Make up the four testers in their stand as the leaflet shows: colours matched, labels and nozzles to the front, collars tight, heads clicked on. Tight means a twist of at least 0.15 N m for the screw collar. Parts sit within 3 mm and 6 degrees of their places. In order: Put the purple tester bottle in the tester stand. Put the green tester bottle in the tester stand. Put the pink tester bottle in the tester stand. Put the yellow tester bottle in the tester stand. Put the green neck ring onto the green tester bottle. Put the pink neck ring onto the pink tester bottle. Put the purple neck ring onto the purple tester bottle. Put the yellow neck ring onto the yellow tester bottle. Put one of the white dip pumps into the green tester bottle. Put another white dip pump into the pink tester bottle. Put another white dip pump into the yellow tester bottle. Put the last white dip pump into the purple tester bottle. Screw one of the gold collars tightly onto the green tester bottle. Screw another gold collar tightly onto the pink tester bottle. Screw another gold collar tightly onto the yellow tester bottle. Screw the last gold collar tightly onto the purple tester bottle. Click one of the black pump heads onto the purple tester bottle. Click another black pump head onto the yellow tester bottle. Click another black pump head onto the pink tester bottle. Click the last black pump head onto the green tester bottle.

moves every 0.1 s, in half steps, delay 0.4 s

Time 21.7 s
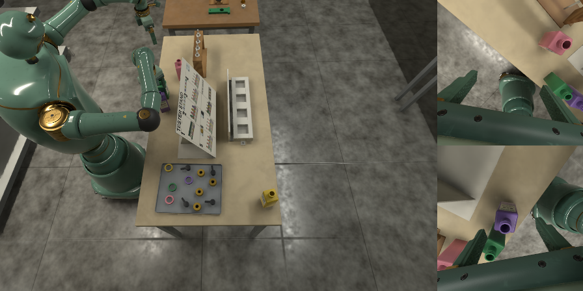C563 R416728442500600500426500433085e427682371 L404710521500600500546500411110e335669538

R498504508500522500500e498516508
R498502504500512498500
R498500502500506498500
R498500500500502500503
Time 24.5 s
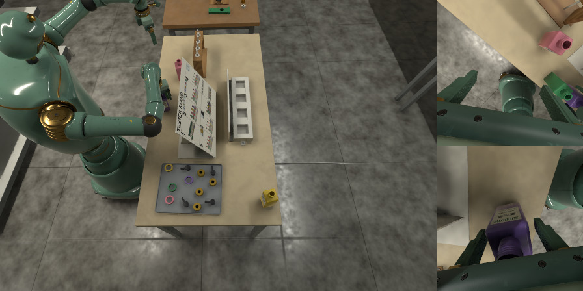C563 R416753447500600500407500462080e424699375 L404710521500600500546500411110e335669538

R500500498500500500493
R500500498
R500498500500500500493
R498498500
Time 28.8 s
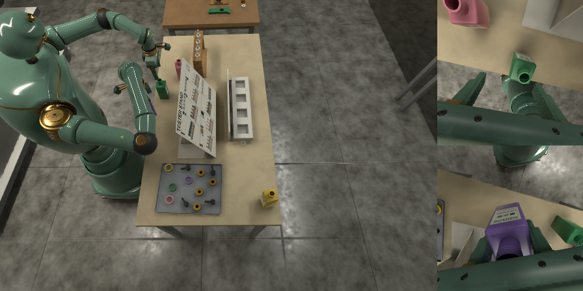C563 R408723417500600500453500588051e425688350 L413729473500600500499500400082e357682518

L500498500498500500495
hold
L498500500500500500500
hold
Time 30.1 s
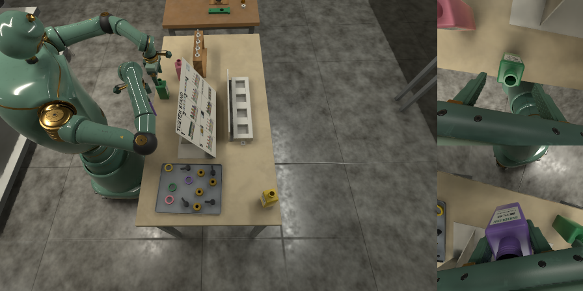C563 R408723417500600500454500589051e425688350 L414733468500600500494500400080e359684515

L496546498
L498534500
L498522500
L498512500
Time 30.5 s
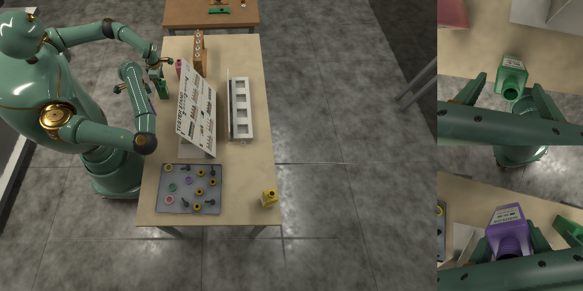C563 R408723417500600500454500589051e425688350 L414744468500600500494500400080e358692514

hold
hold
L500498500500500500493
hold
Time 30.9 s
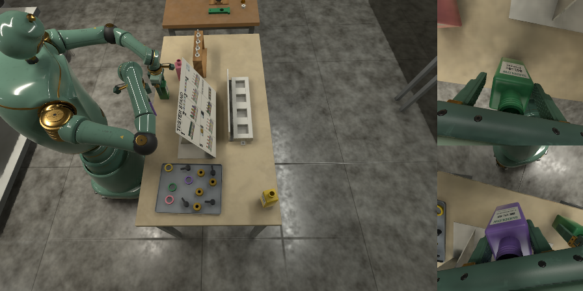C563 R408723417500600500454500589051e425688350 L413752468500600500494500400080e357698513

hold
L498498500500500500493
hold
L500498500500500500493
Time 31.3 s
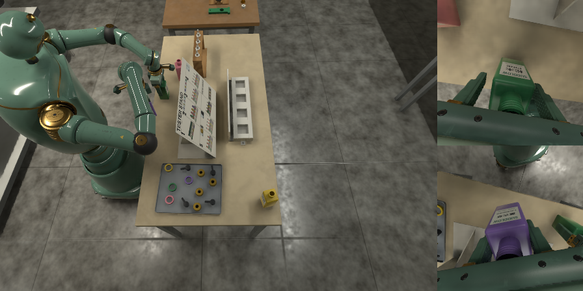C563 R408723417500600500454500589051e425688350 L414753468500600500494500400080e357698513

hold
L498500500500500500493
L498500500
L498500500500500500493
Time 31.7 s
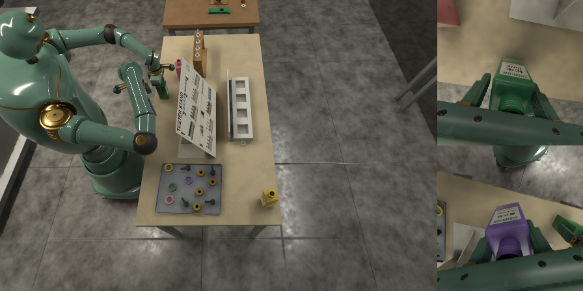C563 R408723417500600500454500589051e425688350 L413753468500600500494500400066e357698513

hold
L500500500500500500493
hold
hold
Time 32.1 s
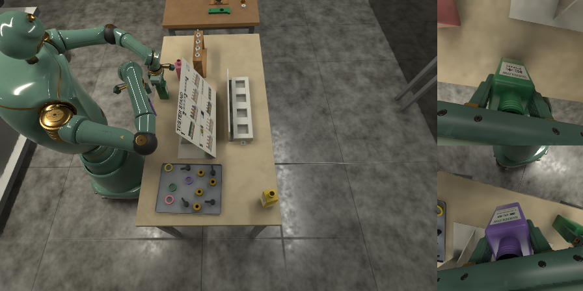C563 R408723417500600500454500589051e425688350 L414753468500600500494500400052e357698513

L498486498
L498468498
L498444500500502500500
L496426502500506500500
L488430504500516500500
L480446508500528500500
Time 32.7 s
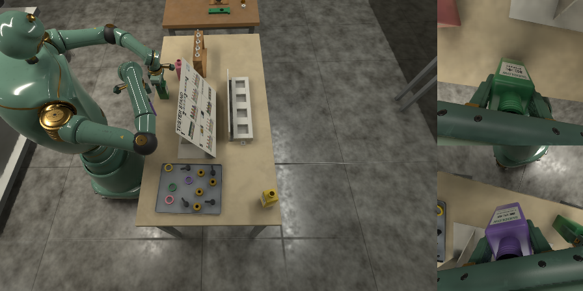C563 R408723417500600500454500589051e425688350 L414752468500600500494500400052e357697513

L480462512500534500500
L480476512500536502500
L480486510500536502500e490506514
L480488510500534500500
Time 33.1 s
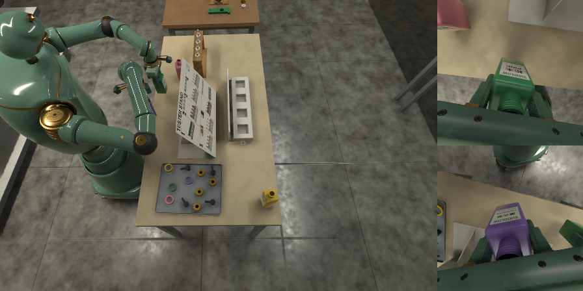C563 R408723417500600500454500589051e425688350 L412738468500600500488500401052e357688516

L478492512500534500500
L478494514500534500500
L478494514502534500500
L480494512502534500500
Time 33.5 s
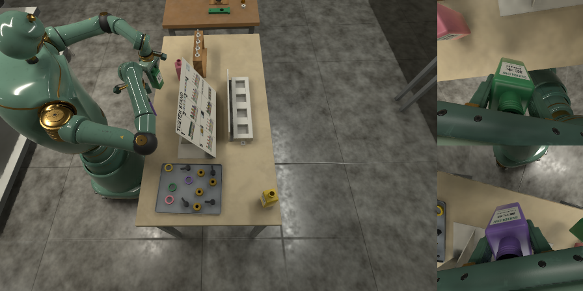C563 R408723417500600500454500589051e425688350 L408732471500600500462500408052e355687520

L480494510500534502500
L478494510500536502500e486512512
L478494512500536500500
L478494512500534500500
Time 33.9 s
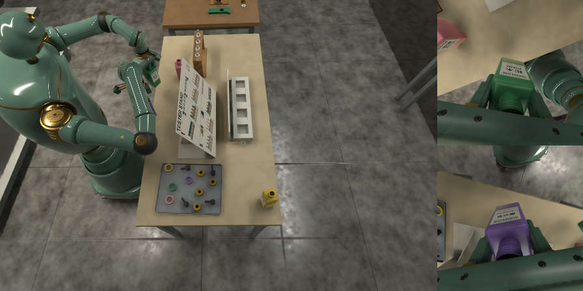C563 R408723417500600500454500589051e426688350 L403731474500600500439500421052e352688523

L478494512500534500500
L478496512500534500500
L478496512500534500500
L478494512502534500500
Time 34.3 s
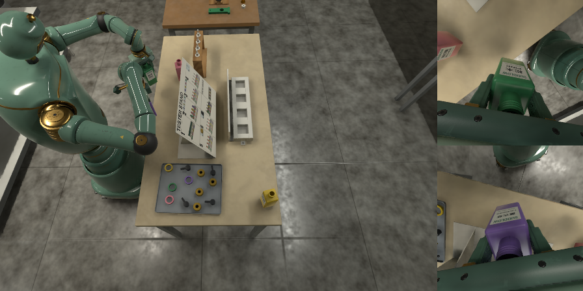C563 R408723417500600500454500589051e425688350 L399729476500600500420500440052e349690526

L478494510500534502500e488510508
L480494508500534502500
L480496510500534500500
L480494510500534500500
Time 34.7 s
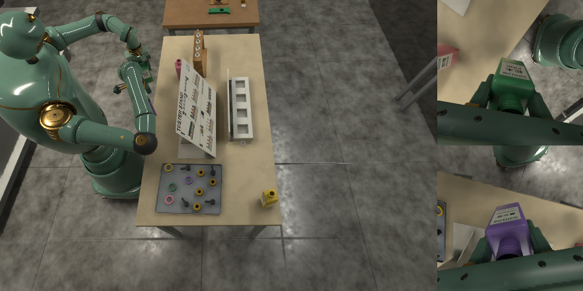C563 R408723417500600500454500589051e425688350 L394729479500600500407500464052e345691529

L480494512500534500500
L478494512500536500500e484494514
L478494512500536500500
L478494512500534500500e482490516
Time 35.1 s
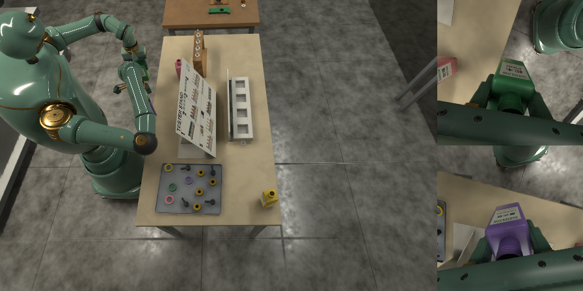C563 R409723417500600500454500589051e425688350 L390728481500600500401500489052e342693532

L478494512500534500500
L478494512500534500500
L476496512500534500500e482490514
L478496510502534502500
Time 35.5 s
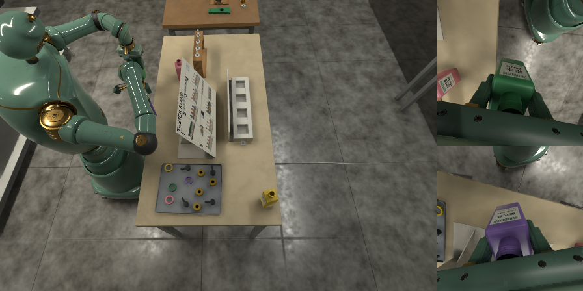C563 R408723417500600500454500589051e425688350 L385726484500600500401500517052e338693535

L478494510500534500500
L478492510500534500500
L480494514500534500500e480490512
L480494512500534500500
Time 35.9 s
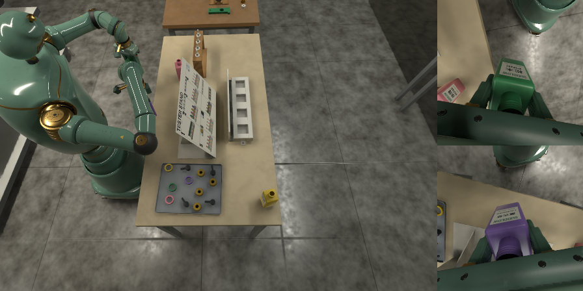C563 R408723417500600500454500589051e426688350 L380726487500600500409500542052e334692538

L478496512500534500500
L478496510500534502500e480492512
L480496510500532502500e480484512
L482494508500530500500
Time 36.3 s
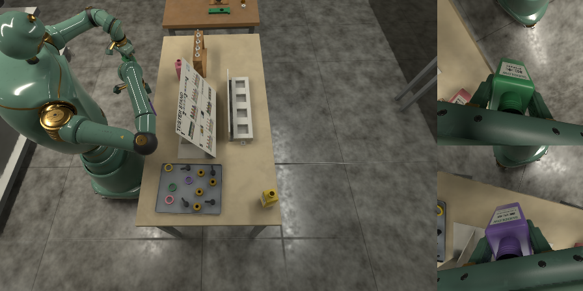C563 R408723417500600500454500589051e426688350 L376724489500600500424500565052e329691540

L486494506500522500500
L490496504500514500500
hold
hold
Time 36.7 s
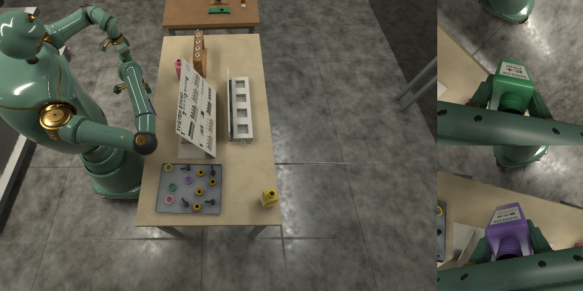C563 R408723417500600500454500589051e425688350 L371724492500600500443500582052e325689543

hold
hold
hold
B499498500
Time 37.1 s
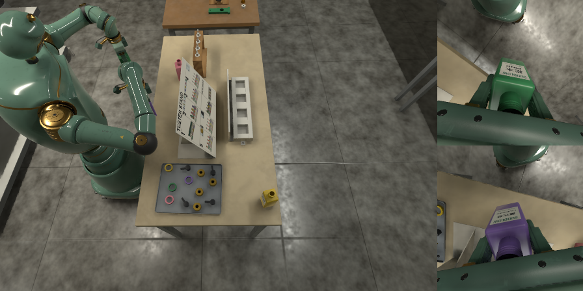C563 R408723417500600500454500589051e425688350 L369723493500600500453500588052e323689544

B496495500
B494492500
L498498498 B492488500
B489485500
B486482500
B484478500
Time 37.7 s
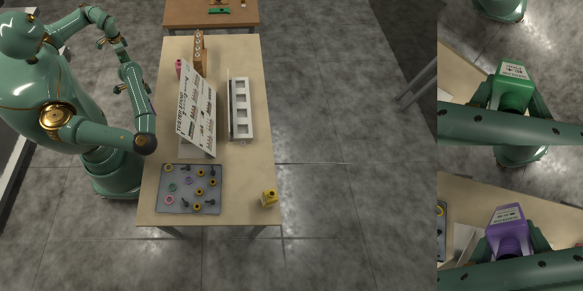C563 R408723416500600500454500589051e425688348 L369723492500600500453500588052e323689542

B482475500
B479472501
B477470501
B476467500
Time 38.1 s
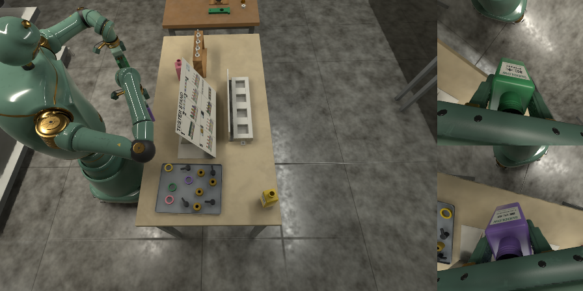C563 R407723408500600500454500589051e424688340 L368723484500600500453500588052e321689535

B474464500
R500500498 B473463501
B472461500
B470459500
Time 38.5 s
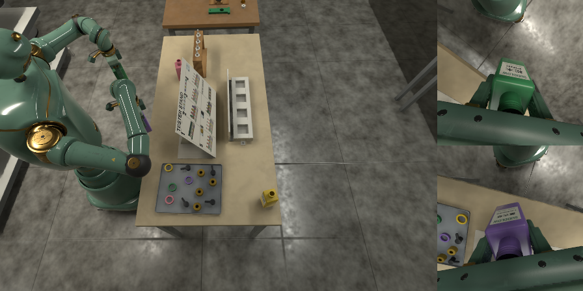C563 R405723393500600500454500589051e422688326 L365723469500600500453500588052e319689520

B469458501
B468457501
B468456500
B468456500
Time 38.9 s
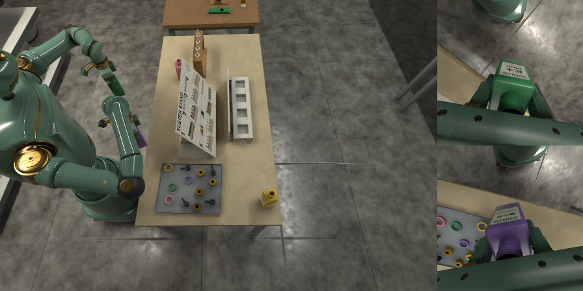C563 R402723373500600500454500589051e419688306 L362723449500600500453500588052e316689500

B467456501
B467455501
B468456500
B468456500
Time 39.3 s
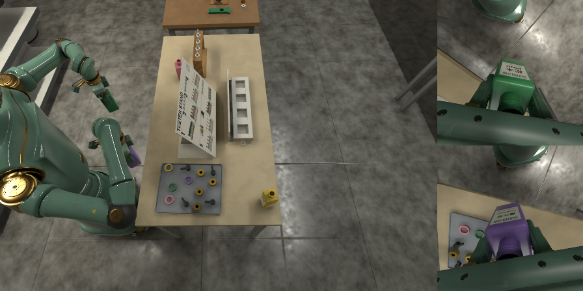C563 R398723350500600500454500589051e415688283 L358723425500600500453500588052e312689476

B468457501
B469459501
B471460500
B472462500
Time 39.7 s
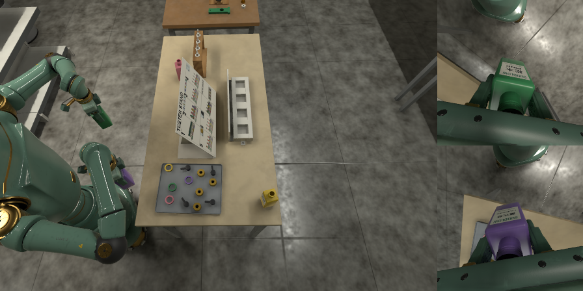C563 R394723326500600500453500588051e412688259 L355723401500600500453500588052e308689452

B473464501
B475466501
B477468500
B479471500
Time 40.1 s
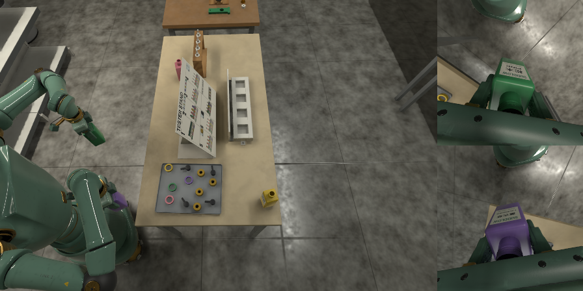C563 R391723303500600500453500588051e409688236 L351723379500600500453500588052e305689430

B481474500
B483476500
B485480500
B487483500
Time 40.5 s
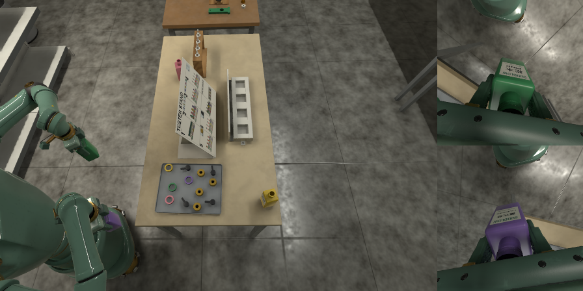C563 R388723285500600500453500588051e406688218 L348723360500600500452500588052e302689411

B490486500
B493490501
B495493500
hold
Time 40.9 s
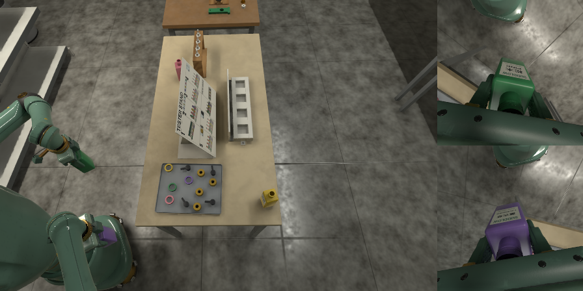C563 R387723272500600500453500588051e404688205 L347723347500600500452500588052e300689398

B499498502
B499495505
B499491509
B498486513
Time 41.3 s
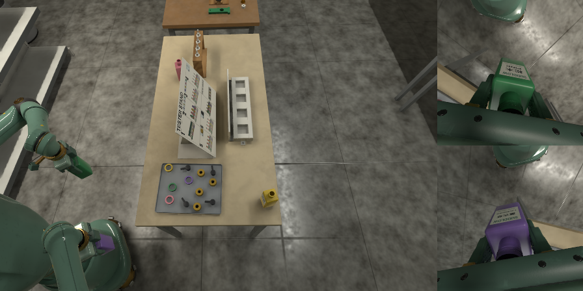C563 R386723266500600500453500588051e403688199 L346723341500600500452500588052e299689392

B497481518
B497476522
B497472526
B496468530
